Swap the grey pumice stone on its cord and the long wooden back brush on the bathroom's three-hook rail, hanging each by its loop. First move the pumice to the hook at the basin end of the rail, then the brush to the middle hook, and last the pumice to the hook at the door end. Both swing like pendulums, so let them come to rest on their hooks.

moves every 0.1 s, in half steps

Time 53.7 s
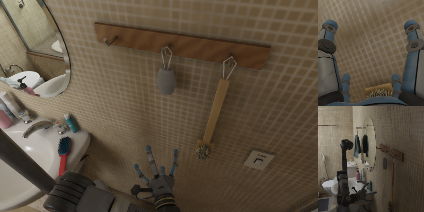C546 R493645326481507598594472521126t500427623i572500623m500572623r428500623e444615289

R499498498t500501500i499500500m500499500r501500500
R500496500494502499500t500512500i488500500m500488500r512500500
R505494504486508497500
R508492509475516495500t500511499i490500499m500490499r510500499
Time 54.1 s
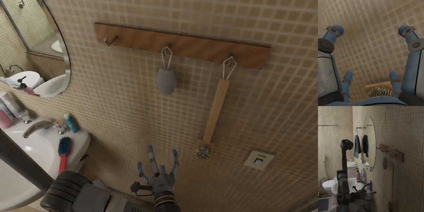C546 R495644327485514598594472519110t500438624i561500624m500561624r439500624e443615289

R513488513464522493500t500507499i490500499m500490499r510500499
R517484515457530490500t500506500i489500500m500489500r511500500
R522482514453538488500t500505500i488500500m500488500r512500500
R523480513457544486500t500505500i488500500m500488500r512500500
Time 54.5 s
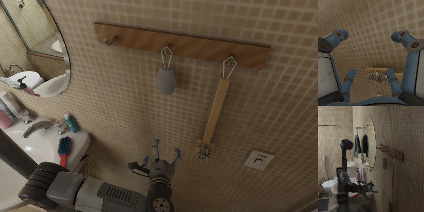C546 R500642330510545589595469505090t500446623i549500623m500549623r451500623e430612293

R523476513463548484500t500506500i490500500m500490500r510500500
R523470509469552480500t500508500i495500500m500495500r505500500
R524466503475554478500t500509500i496500500m500496500r504500500
R524464500485554474500t500505500i499500500m500499500r501500500
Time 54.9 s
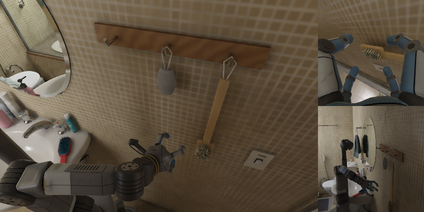C546 R506637332549558565586453478073t500455623i542500623m500542623r458500623e413613295

R523460499495552467500t500508500i482500497m500482497r518500497
R521458495503550462500t500504500i499500500m500499500r501500500
R522460493511546459500t500514498i483500496m500483496r517500496
R518460495520536458500t500499500i507500501m500507501r493500501
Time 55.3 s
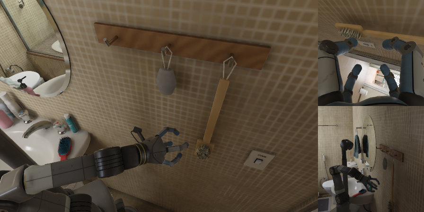C546 R512628331582537544556434449053t500465622i531500622m500531622r469500622e401616290

R513464498522526458500t500497500i507500501
R512466499522520458500t500494501
R506462506526512453500
R501458509530504448500
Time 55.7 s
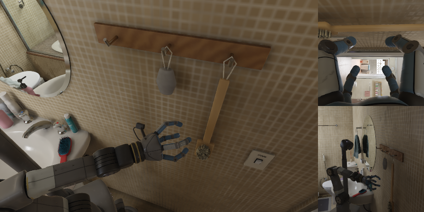C546 R514619331593499535526432431067t500459623i540500623m500540623r460500623e398617285

R492456513532494447500
R486458515533486449500
R478462515531478450500
R473466514531470453500
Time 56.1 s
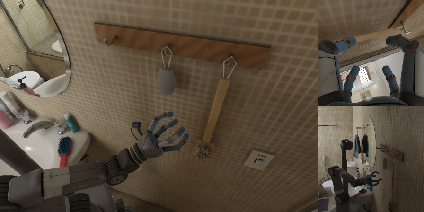C546 R510609335580457541512444418067t500459623i541500623m500540623r460500623e403616286

R467470512529462457500
R463474513526456460500
R461478510525452466500
R461478507523450470500
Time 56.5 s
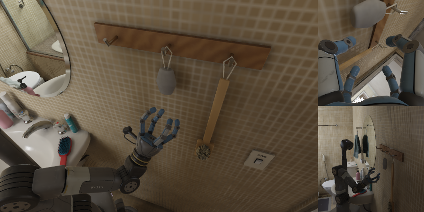C546 R501603339549430552528456415067t500459623i541500623m500540623r460500623e413613292

R465480505518450473500
R468482502513454477500
R477486501509466484500
R486490500505478489500
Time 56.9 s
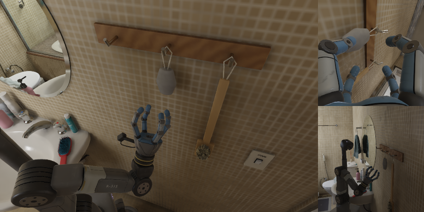C546 R494600340522420556547458422067t500459623i541500623m500540623r460500623e423612295

R492494498503490493500
hold
hold
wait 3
R499496496
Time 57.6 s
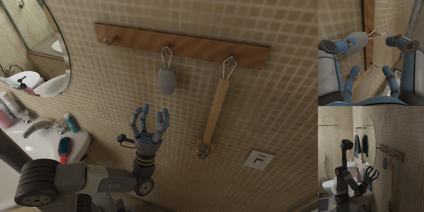C546 R493600340519419556548458423067t500459623i541500623m500540623r460500623e425612295

hold
hold
hold
R508500512504500499500
R516502528509500499500
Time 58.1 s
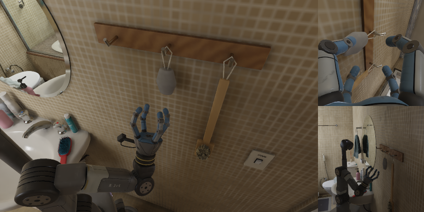C546 R494599341519419555548459422067t500459623i541500623m500540623r460500623e426612296

R527504547514500495500
R534504561517500493500
R530502559515500494500
R525496548514500495500
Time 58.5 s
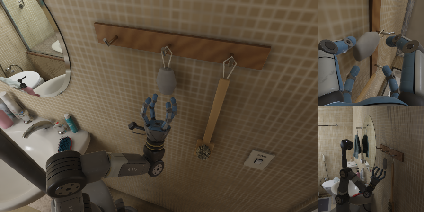C546 R500600353516412545546466418067t500459623i541500623m500540623r460500623e439614302

R516480530514500495500
R508466519514500495500
R503458508514500495500
R501456502514500495500t500506500i494500500m500494500r506500500
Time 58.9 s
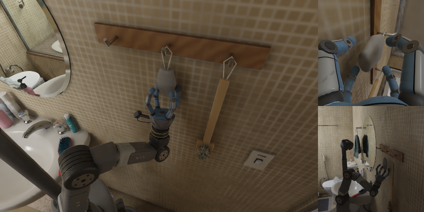C546 R503594358512407536545473415067t500459623i541500623m500540623r460500623e444616307

R499462498512500497500t500512500i488500500m500488500r512500500
R499472498509500499500t500512500i488500500m500488500r512500500
R499484498504500499500t500513500i488500500m500488500r512500500
R498494497t500513500i487500500m500488500r512500500
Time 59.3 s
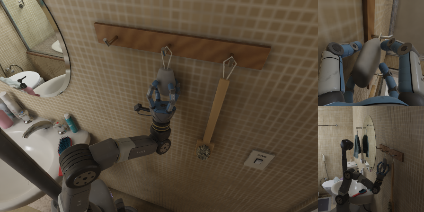C546 R503588359510405530545478413043t500472623i529500623m500529623r471500623e444616308

Rt500513500i487500500m500488500r512500500
Rt500503498i494500498m500494498r505500498
Rt500508495i486500493m500486493r513500494
Rt500513492i479500488m500478488r520500489
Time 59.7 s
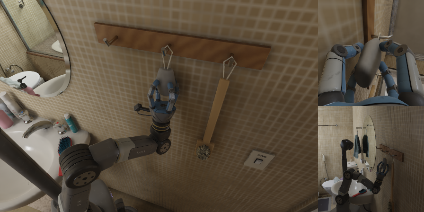C546 R503588359510405530545478413038t500475624i527500624m500527624r474500624e444616308

Rt500514493
Rm500480491
R501496497i480500491
R499486496
R495474489
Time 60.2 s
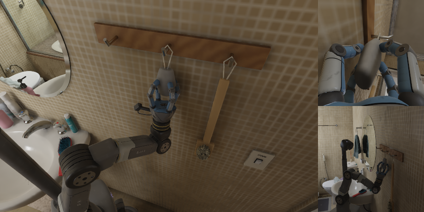C546 R503587359511405530545478413037t500476623i526500623m500526623r475500623e443616308

R488468472
R483470454
R478480440
R473490436
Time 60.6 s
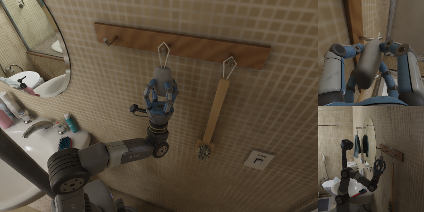C546 R500582350511405530545478413037t500476623i526500623m500526623r475500623e437614303

R465494449502500499500
R457496471
R440496497
R422496517
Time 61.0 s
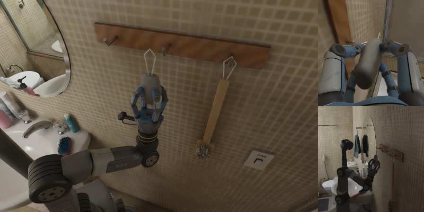C546 R490581344510405529545478413037t500476623i526500623m500526623r475500623e428612297

R406496530
R397496533
R400498531
R410498527
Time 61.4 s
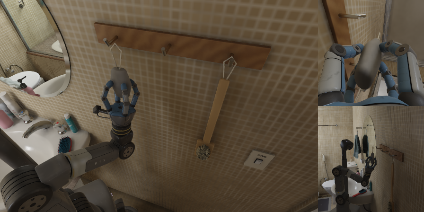C546 R469581351511405529545479413037t500476623i526500623m500526623r475500623e418612289

R437498521
R460498512
R482496505
hold
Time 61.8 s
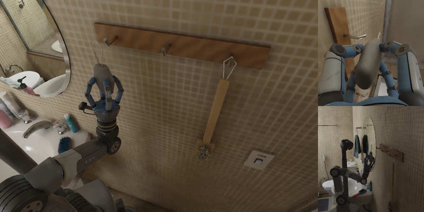C546 R459581354510405529545478413037t500476623i526500623m500526623r475500623e417613285

hold
Rt500512495i480501491m501480491r519501492
R500498500
R505498514
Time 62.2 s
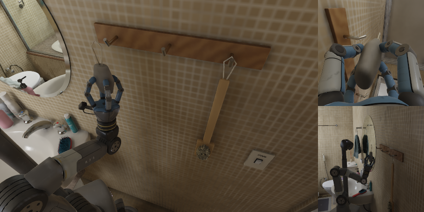C546 R459581355510405529545478413037t500476623i526500623m500526623r475500623e417613285

R509498528
R514500539i480501491m501480491r519501492
R515502543i480501491m501480491r519501492
R514508539i480501491m501480491r519501492
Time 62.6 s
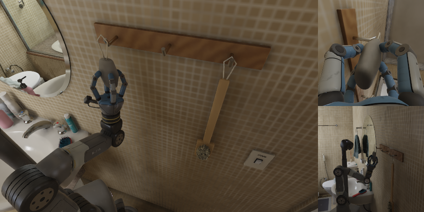C546 R462581363510405529545478413037t500476623i526500623m500526623r475500623e422612292

R512514533i480501491m501480491r519501492
R508516523i480501491m501480490r519501492
R506518515i480501491m501479490r519501492
R503518508i480501491m501480491r519501492
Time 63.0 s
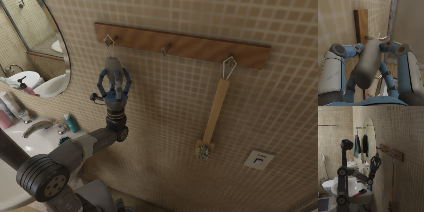C546 R464585369510405529545478413037t500476623i526500623m500526623r475500623e426612299

R501516502i480501491m501480491r519502492
R502508499i480502491m501480491r519502492
R501502497i480502491m501480491r519502492
Ri480502491m501480491r519502492
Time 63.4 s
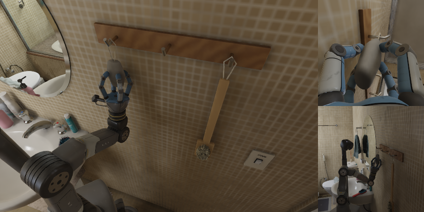C546 R464588370510405529545478413037t500476623i526500623m500526623r475500623e427612301

R499498496i480502491m501480491r519502492
Ri480502491m501480491r519502492
Ri480502491m501480491r519502492
R501498497t500506497i489501496m501489496r510501496
R503500498t500499500i499500500m500499500r501500500
R505502497t500498500i502500500m500502500r498500500
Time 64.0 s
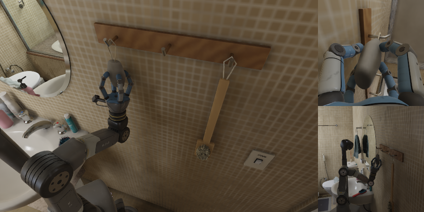C546 R464588370510405529545478413039t500474623i527500623m500527623r473500623e427612301

Rt500496500i504500500m500504500r496500500
Rt500490500i510500500m500510500r490500500
Rt500489500i511500500m500511500r489500500
Rt500492500i507500500m500507500r493500500
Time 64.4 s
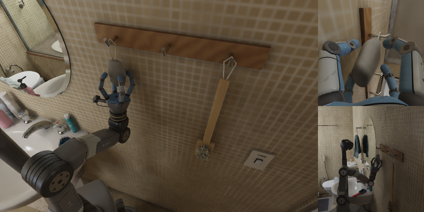C546 R465588370510405529545478413059t500464623i536500623m500536623r464500623e427612301

Rt500497500
hold
Ri499500500
R499504496497500502500t500497500i503500500m500503500r496500500
R499516496489500505500
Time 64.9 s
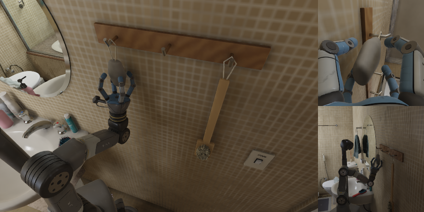C546 R465589370511406532545476414064t500461623i538500623m500539623r461500623e427612301

R498530494483500507500r497500500
R499542491480500506500
R504544485482500505500
R511536478489502502500
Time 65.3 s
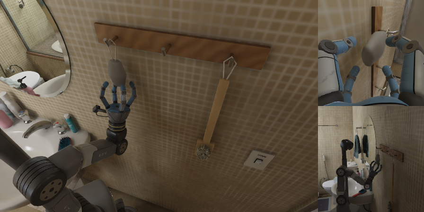C546 R465599368515411544546467418067t500460623i540500623m500540623r460500623e425612297

R524526467496504501500
R541514453498508497500
R556504440498514494500
R569496434496520491500
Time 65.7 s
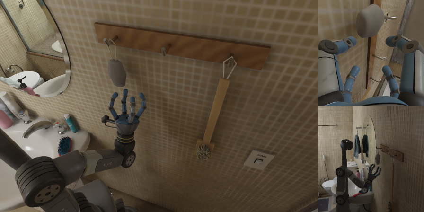C546 R475602358515412545538463415067t500460623i540500623m500540623r460500623e425612296

R578490437489526488500t500505500i495500500m500495500r505500500
R586486444482534488500
R586482449474538486500t500505500i495500500m500495500r505500500
R584480453465542485500t500504500i493500499m500494499r506500499
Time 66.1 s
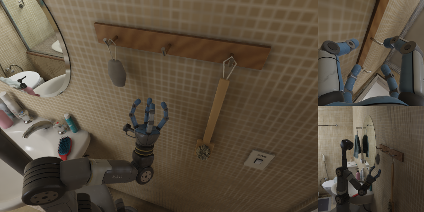C546 R494599347519419555512446417057t500465623i536500623m500536623r464500623e427612296

R577480457460544484500t500501500i499500500m500499500r501500500
R569480463457542483500
R561482466454538483500i501500500m500501500r499500500
R558484468453536481500
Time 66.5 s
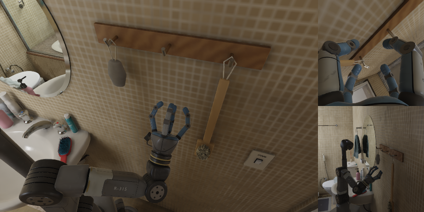C546 R509596339527437573480422441056t500465623i535500623m500535623r465500623e428612295

R555484470450534480500
R551484472449530479500
R547484473448526477500
R547486473447524475500
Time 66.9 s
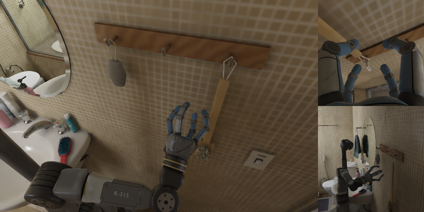C546 R521594334536463586456412481056t500465623i534500623m500535623r465500623e432613294

R544486475447520475500
R542488476447516475500
R537488480453512476500
R532490483459508479500
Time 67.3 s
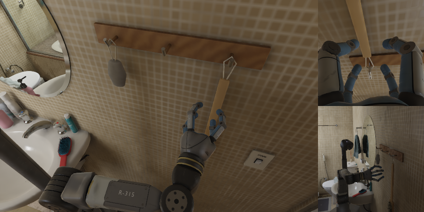C546 R530592330541490591441422518056t500465623i534500623m500535623r465500623e441614291

R523492487467506484500
R513494491479504490500
R506494494489502495500
R501496497496500498500
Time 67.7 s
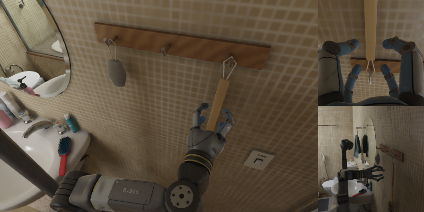C546 R533591328543500590436429530056t500465623i534500623m500535623r465500623e447616290

hold
hold
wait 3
R496496501
hold
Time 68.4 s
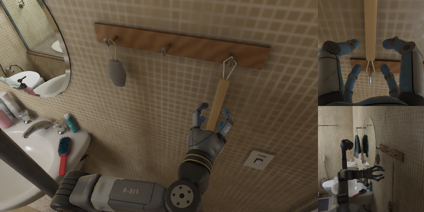C546 R533591328543500591436429530056t500465623i534500623m500535623r465500623e447616290

hold
hold
R505498511
R514498527
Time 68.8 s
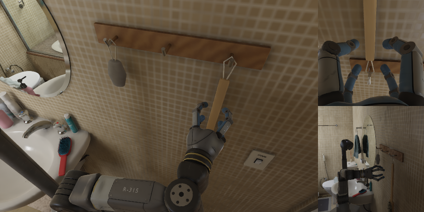C546 R533591329542500591436429530056t500465623i534500623m500535623r465500623e447616290

R522498543
R526496553
R524498549
R517498539t500505500i495500500m500495500r505500500
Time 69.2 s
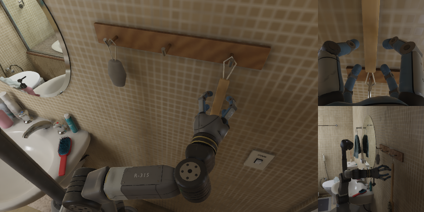C546 R539591340542500591436429530056t500465623i534500623m500535623r465500623e452618293

R512496528
R508496519t500505500i495500500
R504498509t500505500i495500500m500495500r504500500
Rt500505500i495500500m500495500r504500500
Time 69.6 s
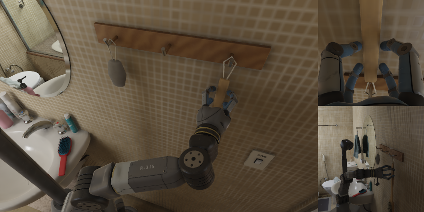C546 R541591345542500591436429530045t500471623i529500623m500530623r470500623e455620294

Rt500505500i495500500r504500500
Rt500505500i495500500m500495500r504500500
Rt500499500i500500499m500498500r505500500
Rt500505498i493500497m500494498r505500498
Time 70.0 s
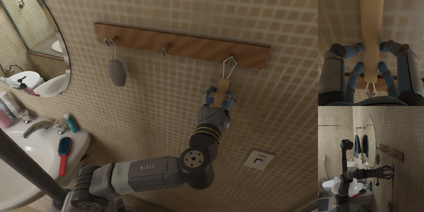C546 R541591345543500591436429530038t500474624i527500624m500526623r474500623e455620294

Rt500514494i481500492m500482492r517500493
Rt500522490i470500485m500472485r527500486
Rt500522488i469500482m500470482r530500483
R498498497i470500483m500471484
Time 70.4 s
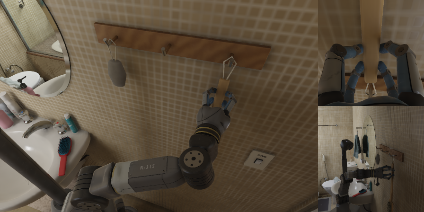C546 R541591345543500591436429530033t500477623i524500622m500523622r476500622e455620294

Rt500521489r528500484
hold
hold
R498490497
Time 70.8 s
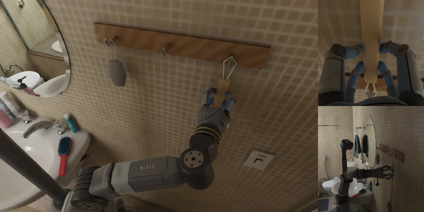C546 R541591345543500591436429530033t500477622i524500622m500523622r477500622e455620294

R497480495
R494474487
R492472477
R485474460
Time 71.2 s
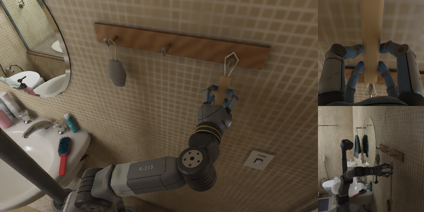C546 R540586342542500591436429530033t500477622i524500622m500523622r477500622e457621294

R478480442
R471488443
R466494453
R457496476
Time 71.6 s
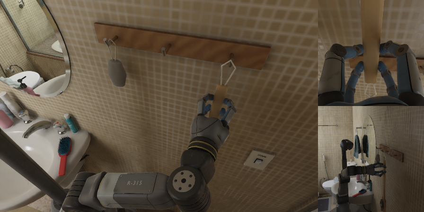C546 R534584331543500590436429530033t500477622i524500622m500523622r477500622e453619290

R443496498
R422496517500498500500
R405496531500496500500
R400496534500494500500
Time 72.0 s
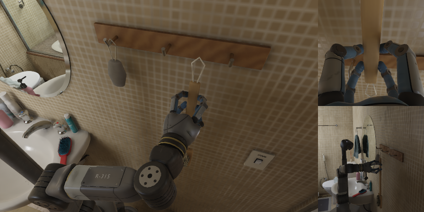C546 R516584335541499591435429529033t500477622i524500622m500523622r477500622e435613293

R408498528498494501500
R434498520498494501500
R456498513
R479498505
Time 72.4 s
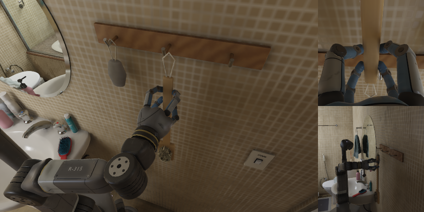C546 R503584340538500592435429527033t500477622i524500622m500523622r477500622e421612295

hold
hold
hold
hold
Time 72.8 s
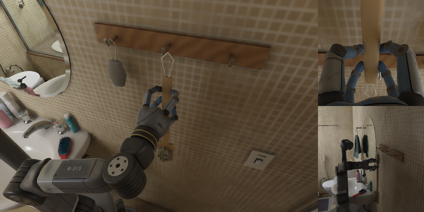C546 R503584340538500592435429527033t500477622i524500622m500523622r477500622e420612295

R492498510
R485498525
R483498536
R485500542m501472484
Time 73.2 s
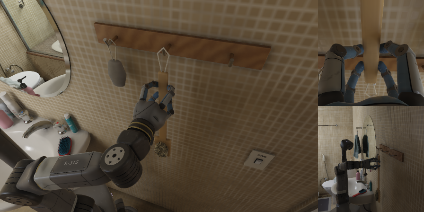C546 R500584346538500592435429527033t500477622i524500622m500523622r477500622e417612295

R496502544m501472484
R509504542m501472484
R513508537m501472484
R513514530m501472484
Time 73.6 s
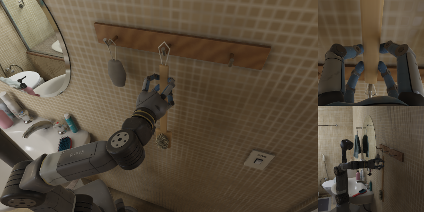C546 R502586355538500592435429527033t500477622i524500622m500523622r477500622e418612294

R507516522m502472484
R506516515m502472484
R503516508m502472484
R501514502i471499484m502472484
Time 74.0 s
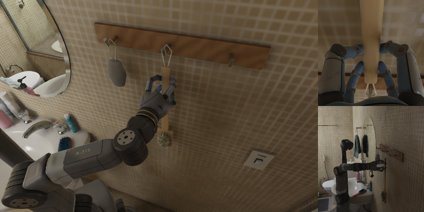C546 R503590359538500592435429527033t500477622i524500622m500523622r477500622e419612294

R500508500m502472484
Rm502472484
Rm502472484
Rm502472484
R498498497t500516492i477500489m501478489r522500489
R498500497t500506498i492500497m501492497r508500497
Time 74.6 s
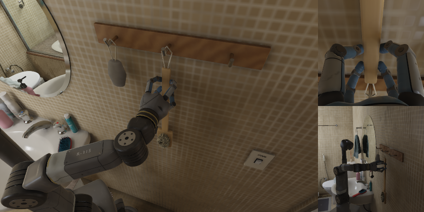C546 R503591359538500592435429527033t500477622i524500622m500524622r476500622e418612294

R499502498t500499500i501500500m500501500r499500500
Rt500497500i503500500m500503500r497500500
Rt500496500i504500500m500504500r496500500
hold
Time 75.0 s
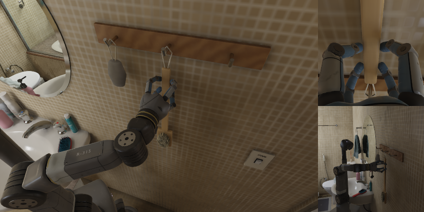C546 R503592359538500592435429527041t500473623i528500623m500528622r472500622e418612294

Rt500498500i502500500
Rt500498500
R499498496t500494500i506500500m500506500r495500500
R496498491506500498500t500488501i511500501m500511501r489500501
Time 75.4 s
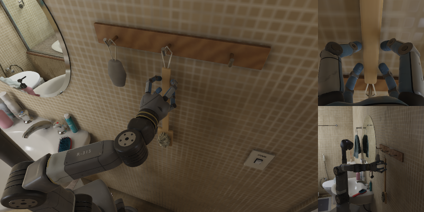C546 R503592359538500592435429527049t500468623i532500623m500531622r469500622e418612294

R494498485511500495500m500511501r489500501
R493498478517500493500t500493500i507500500
R490500475521500495500
R485500471527498496500
